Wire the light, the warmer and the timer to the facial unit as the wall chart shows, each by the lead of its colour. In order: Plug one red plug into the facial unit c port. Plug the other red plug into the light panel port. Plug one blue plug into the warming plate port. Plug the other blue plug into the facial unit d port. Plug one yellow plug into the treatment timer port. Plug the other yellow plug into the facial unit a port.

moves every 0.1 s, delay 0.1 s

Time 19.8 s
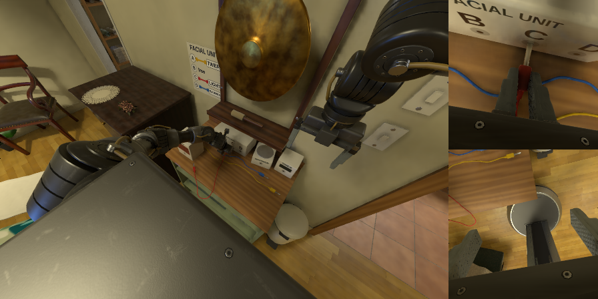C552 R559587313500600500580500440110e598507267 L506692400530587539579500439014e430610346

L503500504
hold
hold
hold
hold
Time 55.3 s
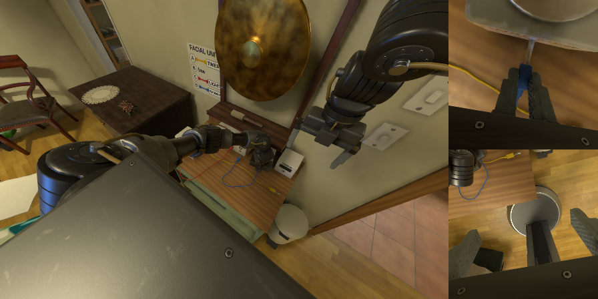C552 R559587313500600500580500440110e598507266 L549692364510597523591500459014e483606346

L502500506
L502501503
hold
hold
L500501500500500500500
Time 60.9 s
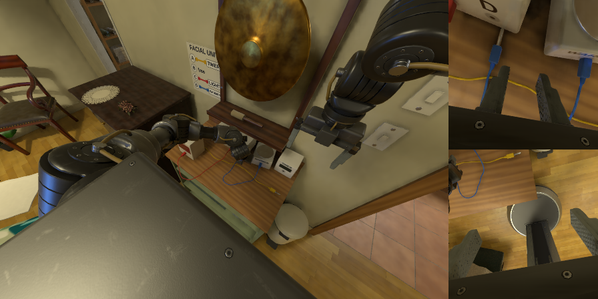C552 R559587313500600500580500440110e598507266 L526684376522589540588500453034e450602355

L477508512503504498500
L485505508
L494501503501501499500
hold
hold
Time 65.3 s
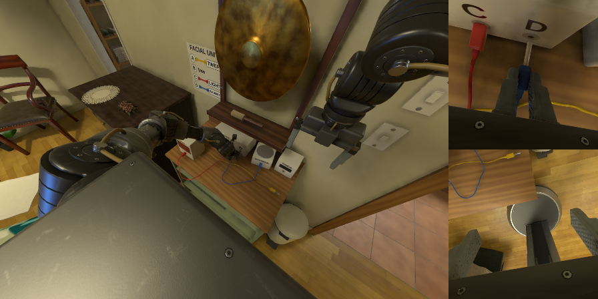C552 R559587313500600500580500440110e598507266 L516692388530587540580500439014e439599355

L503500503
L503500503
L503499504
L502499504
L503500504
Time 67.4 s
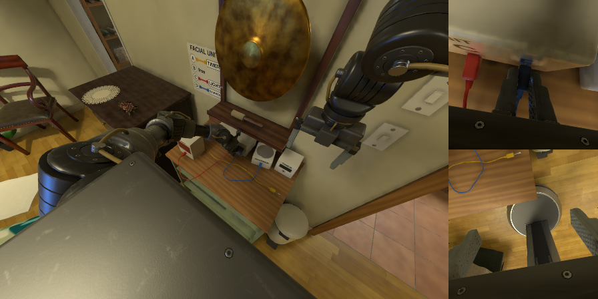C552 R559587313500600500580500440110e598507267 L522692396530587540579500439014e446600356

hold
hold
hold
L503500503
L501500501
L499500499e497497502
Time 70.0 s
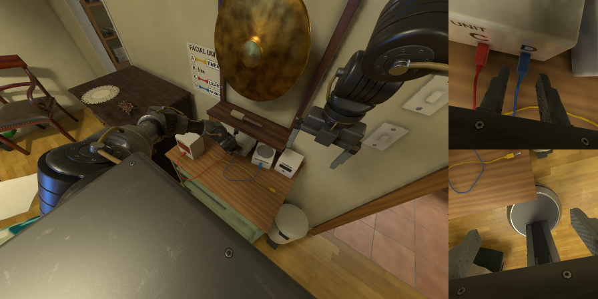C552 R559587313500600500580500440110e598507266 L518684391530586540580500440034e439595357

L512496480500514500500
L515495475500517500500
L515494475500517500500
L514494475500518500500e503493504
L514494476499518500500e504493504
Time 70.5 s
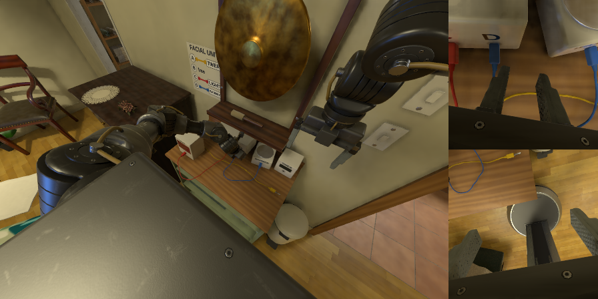C552 R559587313500600500580500440110e598507266 L525681381539586532563500422034e439595358

L513494476499517500500
L514495476500517500500
L515497477500518500500
L517499479500519500500
L517501481500518500500
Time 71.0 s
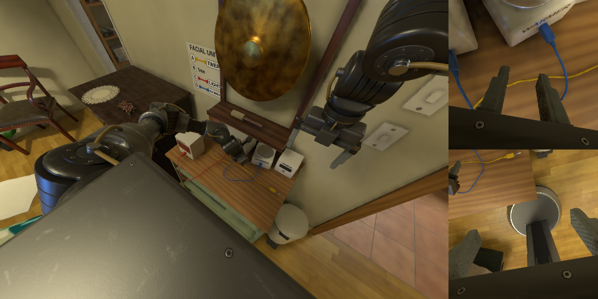C552 R559587313500600500580500440110e598507266 L532679369547586518536500407034e441593359

L518502481500518500500
L517502481500518500500
L517502481500518500500
L517502481500518500500e520496502
L518501481500519500500
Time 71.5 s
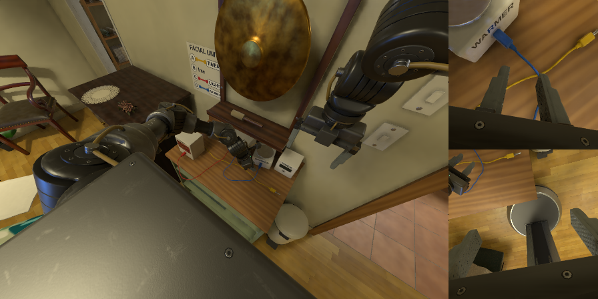C552 R559587313500600500580500440110e598507266 L541680360550586503505500400034e448593359

L518500481500518500500
L517501481500518500500
L517502480500518500500
L516502481500518500500
L516502481500518501500
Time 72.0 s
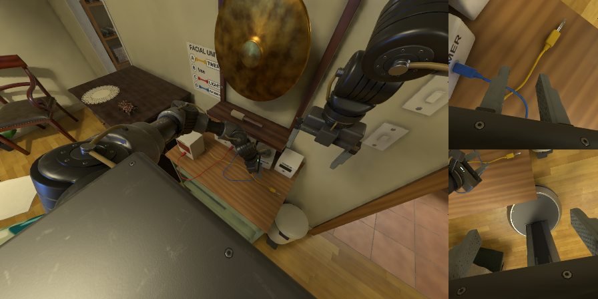C552 R559587313500600500580500440110e598507266 L550681350549586487473501404034e459592360

L516502482500518501500
L516506482499516500500
L515511484500514500500
L514513485500513500500
L513512486500511500500
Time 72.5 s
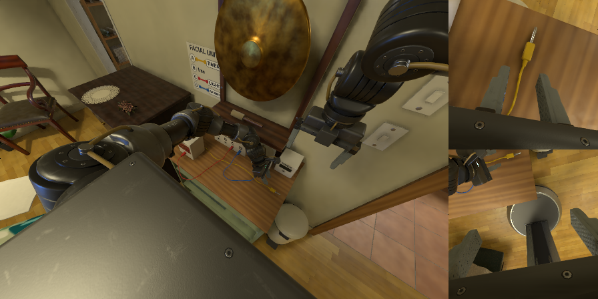C552 R559587313500600500580500440110e598507266 L558685342542587473447500416034e473592357

L509507491500507500500
hold
hold
L499500500
hold
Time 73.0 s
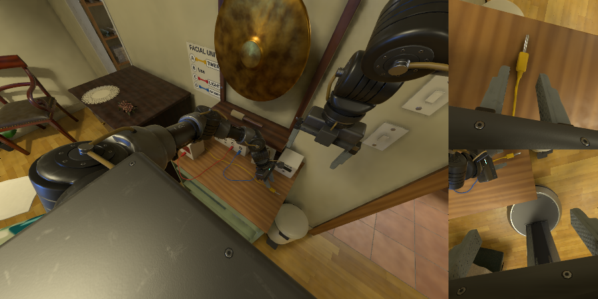C552 R559587313500600500580500440110e598507266 L561687339540587470439500420034e480593354

L502504499500500500496
L506510496
L508516494
L509519493
L508517493500500500497
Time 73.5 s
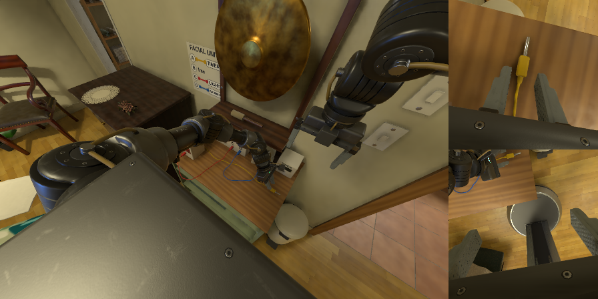C552 R559587313500600500580500440110e598507266 L563692337540587469439500420030e483596352

L506513495
L504510497
L504509497
L503507497
hold
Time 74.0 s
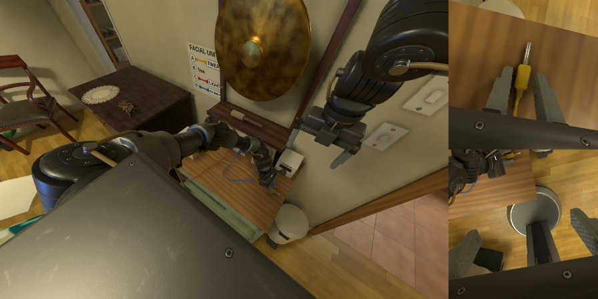C552 R559587313500600500580500440110e598507266 L566698335540586469439500421027e488600347

hold
hold
L499500501500500500494
L498501502500500500473
hold
hold
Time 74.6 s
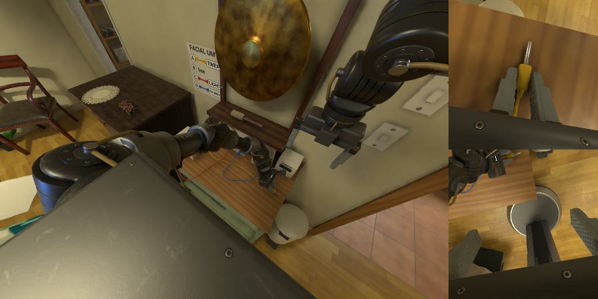C552 R559587313500600500580500440110e598507266 L566699335540587469439500420014e488601346

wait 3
L505494497
L511489494
L519489491500498500500
L523494489500497500500e518497492
L526497488500496500500e521498488
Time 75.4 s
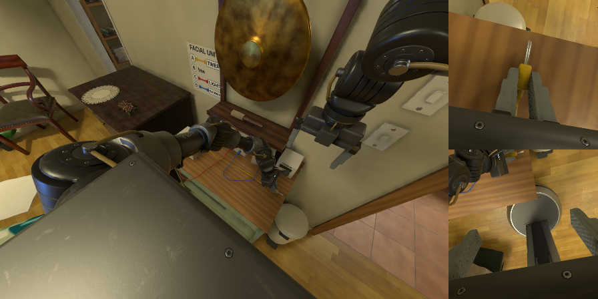C552 R559587313500600500580500440110e598507266 L570696333540586470440500420014e491600346

L526497488501496500500
L525497489501495500500
L525497488500496500500
L524498489500496500500
L525498489500496500500
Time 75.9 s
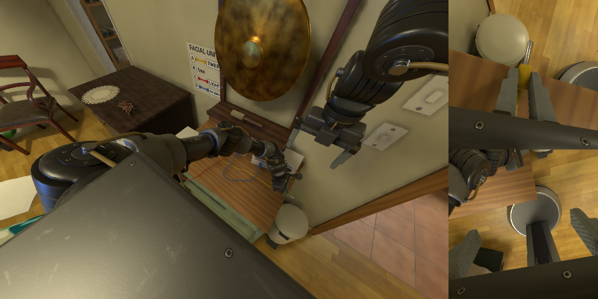C552 R559587313500600500580500440110e598507266 L582694327542587473446500416014e501599339

L525498489500495500500
L525497489500496500500
L524497489501496499500
L523498490501496499500
L515499494
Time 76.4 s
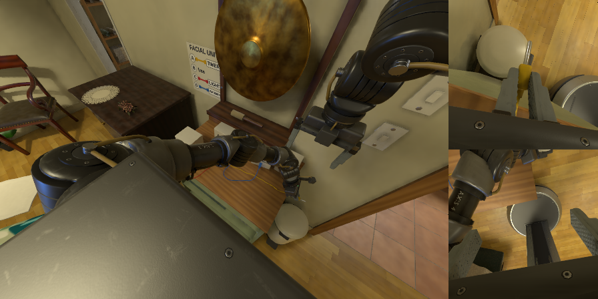C552 R559587313500600500580500440110e598507266 L595693322544587476452500412014e512599329

L506499498500499500500
hold
hold
L502499500500493500500
L504499499500486500500
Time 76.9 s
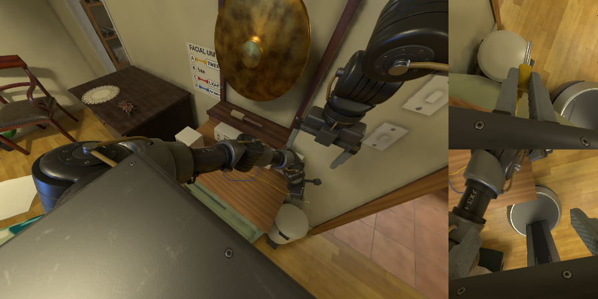C552 R559587313500600500580500440110e598507266 L599693321545586477454500411014e516599324

L505498499500482500500
L505498499500481500500
L505497499500482500500
L503498499500482500500
L501498501500482500500e494505501
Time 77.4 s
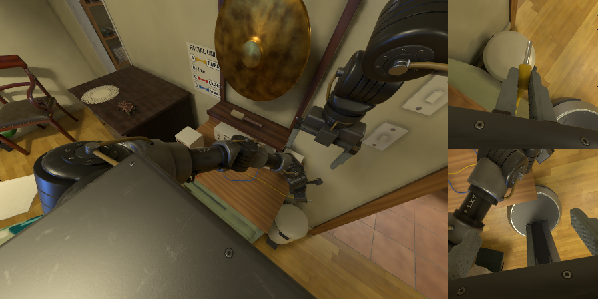C552 R559587313500600500580500440110e598507266 L601692320549587490481500402014e512603326

L499499503500482500500
L497499504500483500500
L496499504500482500500
L495498505501482500500
L496499504500482500500
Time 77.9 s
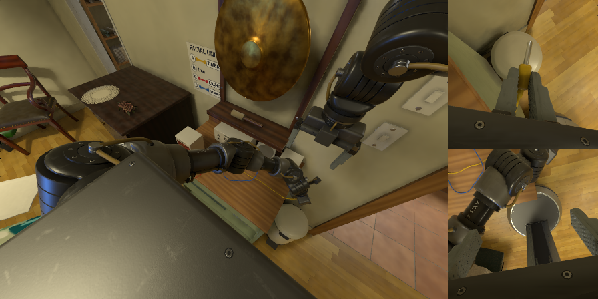C552 R559587313500600500580500440110e598507266 L601691322549587506512500401014e508606326

L496499504500483500500
L496499504500482500500
L495499504500482500500
L495499503500484500500e501504495
L497499503501490500500
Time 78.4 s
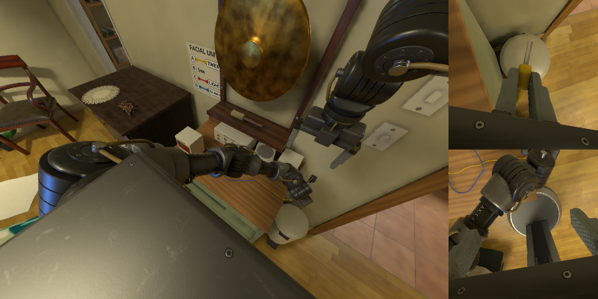C552 R559587313500600500580500440110e598507266 L598691324545587521543500410014e507610324

L499500501501496500500
hold
hold
L494499508500494500500
L489499517500488500500
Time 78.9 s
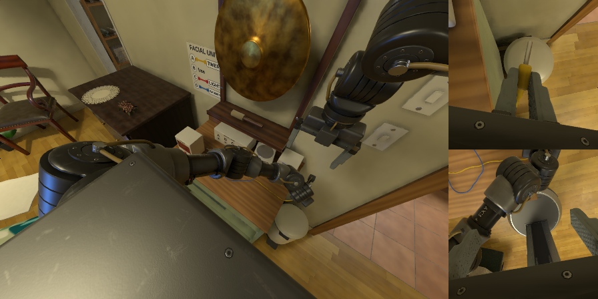C552 R559587313500600500580500440110e598507266 L597691325543587526551500414014e507611323

L485499522500486500500
L486499522500486500500
L486499522500485500500
L486499522500485500500
L484500520500490500500e490501508
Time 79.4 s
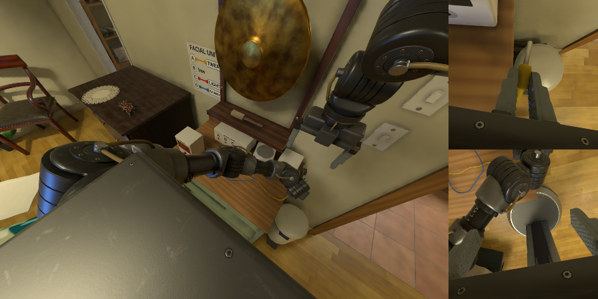C552 R559587313500600500580500440110e598507266 L591690334536587535570500428014e503613325

L481501518500494500500e486501512
L480502518500496500500
L481503517500497500500
L482502517500497500500
L482501517500497500500
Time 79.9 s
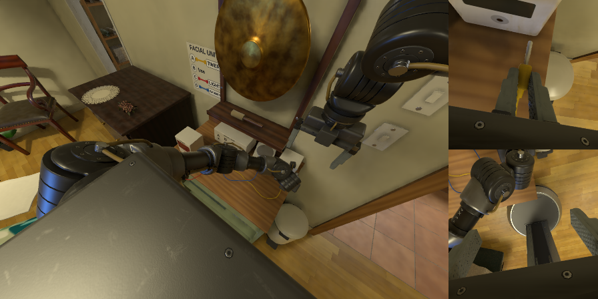C552 R559587313500600500580500440110e598507266 L582691344531587539578500437014e496614330

L487501514
L492501511
L496501506
L499500502
hold
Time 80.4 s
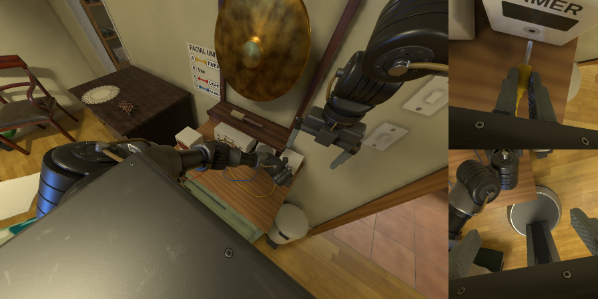C552 R559587313500600500580500440110e598507266 L576692350530587540579500439014e490614333

hold
hold
L501500502
L503500504
L504500504
L504500504
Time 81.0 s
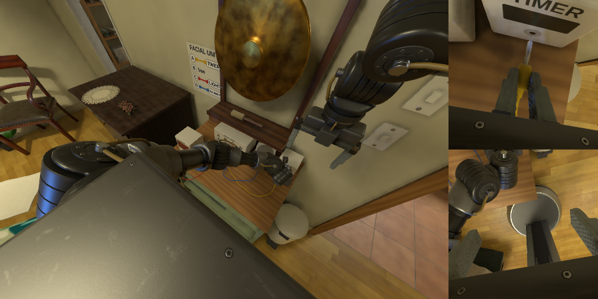C552 R559587313500600500580500440110e598507266 L576692351530587540579500439014e491614333

L503500504
L503500503
L503500503
L503499503
L503499504
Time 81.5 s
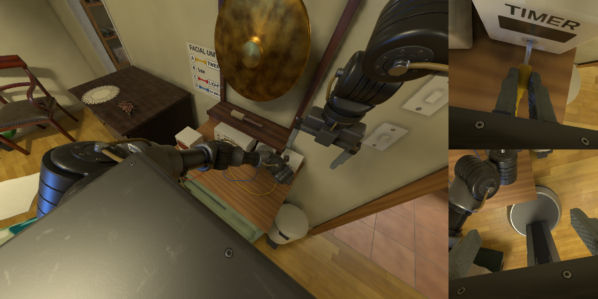C552 R559587313500600500580500440110e598507266 L578692353530587540579500439014e493613333

L503499505
hold
L501500500
hold
hold
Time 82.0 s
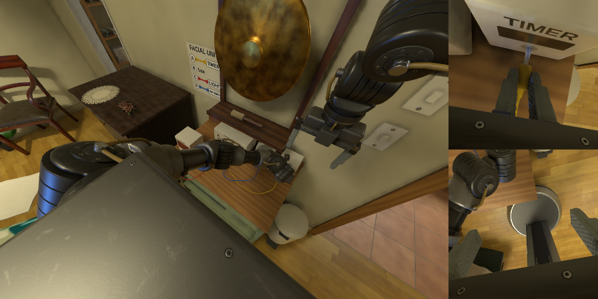C552 R559587313500600500580500440110e598507266 L579692354530587540579500439014e494613333

hold
L502500502
L503500504
L504500505
L504500505
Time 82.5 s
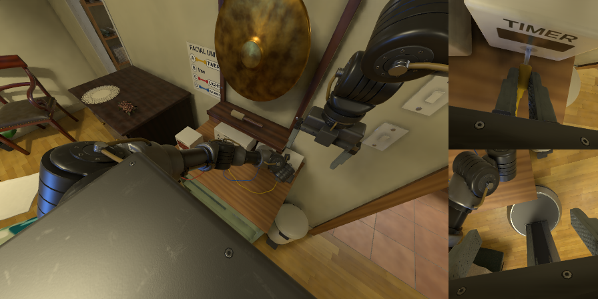C552 R559587313500600500580500440110e598507266 L580692355530587540580500439014e495612333

L505501506
L505501507
L505501506
L505501507
L506501508e508494500
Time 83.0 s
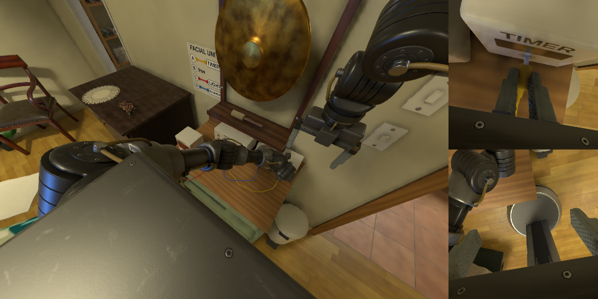C552 R559587313500600500580500440110e599507267 L581692357530587539579500439014e497612333

L507501509
L507501509
L506501508
L505501506
hold
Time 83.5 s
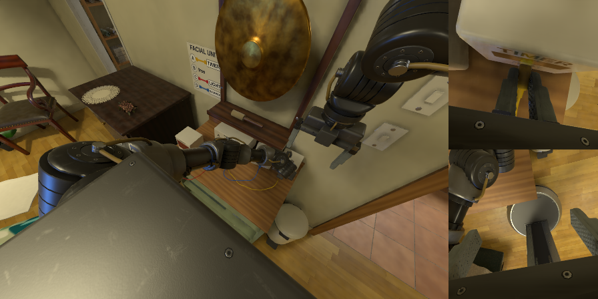C552 R559587313500600500580500440110e599507267 L583692359530587539579500439014e500610332

hold
hold
hold
L502500503
L501500501
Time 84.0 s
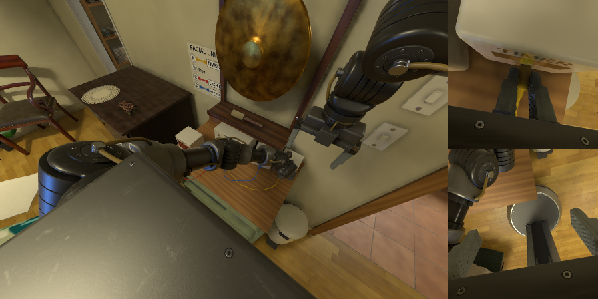C552 R559587313500600500580500440110e599507267 L583692359530587539579500439014e500609332

L499500499
L498500498
L498500497
hold
hold
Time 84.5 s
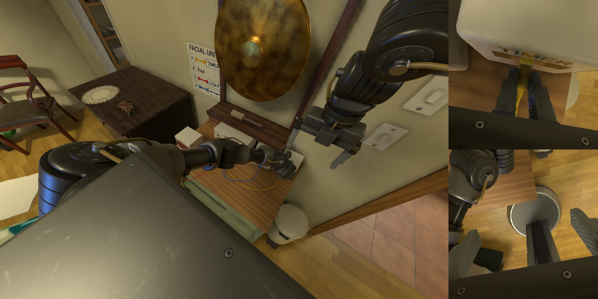C552 R559587313500600500580500440110e598507266 L582692358531586540579500439014e498610332

L499500499500500500518
L499500500500500500520
hold
L500500500
hold
L500499500
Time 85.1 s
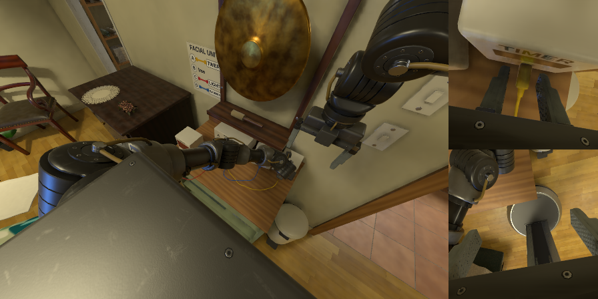C552 R559587313500600500580500440110e598507266 L582692359531586540580500439034e498610332

L497492496
L494485492
L492481490
L492481491
L495488494
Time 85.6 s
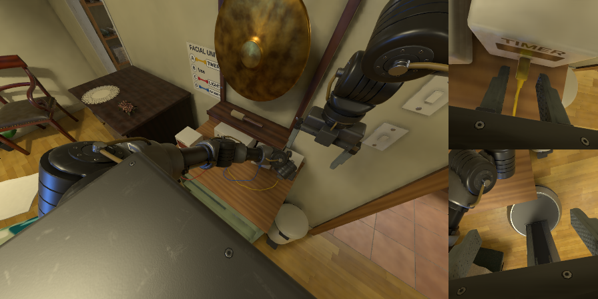C552 R559587313500600500580500440110e598507266 L580687356531586540580500439034e494611335

hold
L500500500
hold
hold
L485496502499495501500e492502504
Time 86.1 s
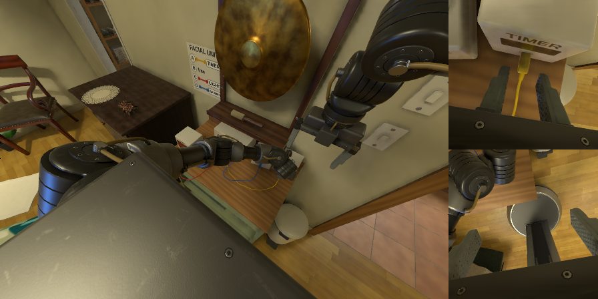C552 R559587313500600500580500440110e598507266 L579684355531586540580500439034e492611335

L470494504497490502500e482506506
L461493506497488502500
L460493506497488502500
L461493506497487502500
L462493505496487502500
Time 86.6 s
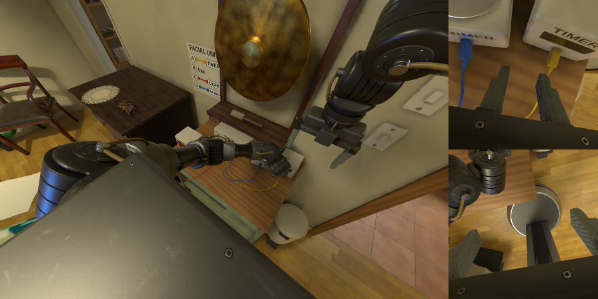C552 R559587313500600500580500440110e598507266 L566681356523589540587499452034e484615337

L462493505497487502500
L462493506497487502500e490514488
L466495508497488502500e494515484
L471497511497488501500e495524471
L472500513497488501500e496529462
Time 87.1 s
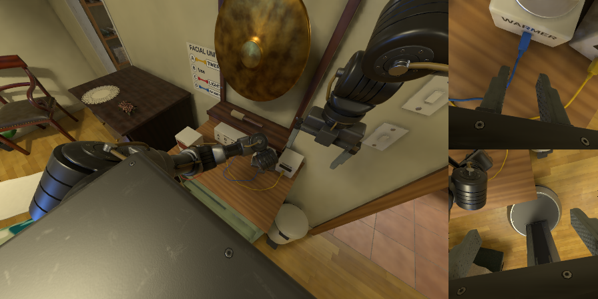C552 R559587313500600500580500440110e598507266 L547677359513591539596499471034e476623332

L467501515497486501500e497528460
L461500517497484501500e498523463
L457501517497483501500e495518470
L456502518496482501500e491513478
L455502518496482501500e488510485
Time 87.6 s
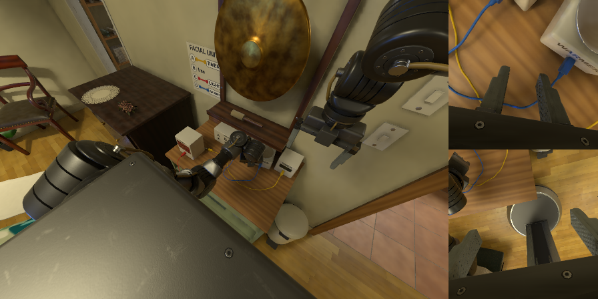C552 R559587313500600500580500440110e598507266 L530677367503594535600498496034e475635314

L455502518496482501500e486508489
L456501518497482501500e486506494
L458501518497483500500
L462504520497484500500
L466507522498484500500
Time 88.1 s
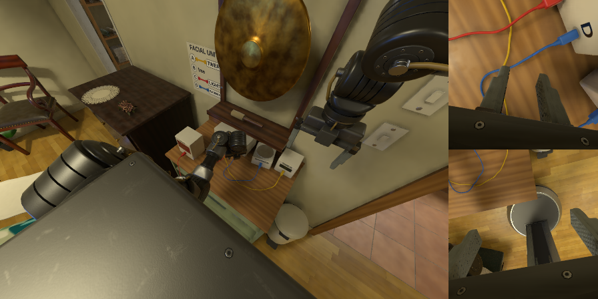C552 R559587313500600500580500440110e598507266 L508678376493596527596500527034e469638309

L468508523498484499500
L468508523498484499500
L468507524498484499500
L471507523498485499500
L480504515499490499500
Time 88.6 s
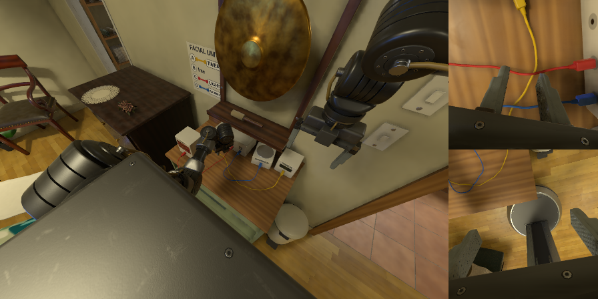C552 R559587313500600500580500440110e598507266 L491682387488597520585500552034e461636317

L492502506
L499500500
hold
hold
hold
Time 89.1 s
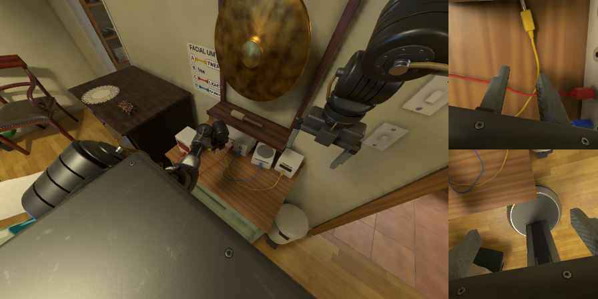C552 R559587313500600500580500440110e598507266 L486683391487597518580500560034e458635320

L495504506500493500496
L490508512500485500500
L487510516500482500500
L488510516500482500500
L488509515500482500500
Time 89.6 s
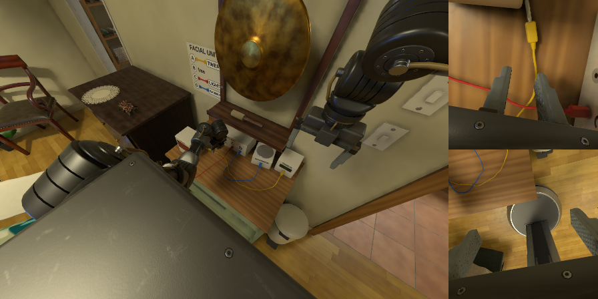C552 R559587313500600500580500440110e598507266 L483685395484597515569500572030e455633324

L487508515501481500500e495488517
L488508514501481500500
L490507513500483500500
L493504509500489500500
hold
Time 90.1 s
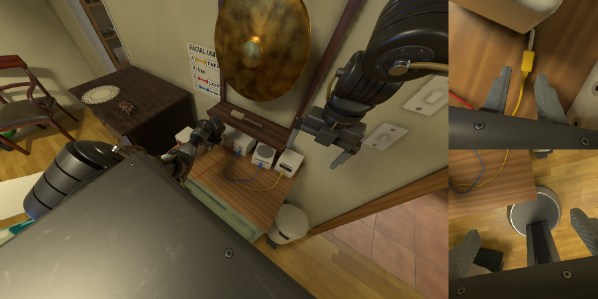C552 R559587313500600500580500440110e598507266 L477690403479597509543500590030e453627332

hold
hold
hold
hold
L500506501500500500497
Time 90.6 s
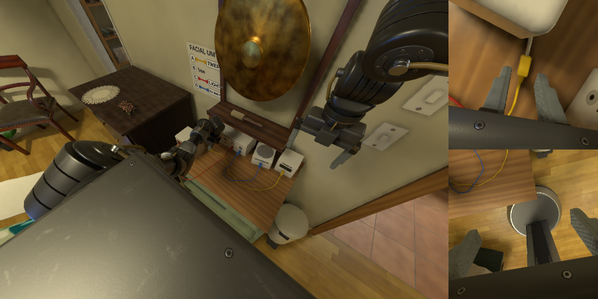C552 R559587313500600500580500440110e598507266 L476690404479597509539500592030e453626333

L499512502
L498515502
L498514501
L498514500
L498513501
